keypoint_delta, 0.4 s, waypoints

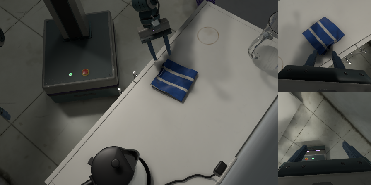R -701 1139 430, 0 100 0, -99 0 -11, 110. L -6 982 604, 24 82 -52, -96 11 -27, 45. Camera 1839, -8 91 42, 100 9 0

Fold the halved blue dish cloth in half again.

R500500500500500500500500500 L516486445481528570434528511
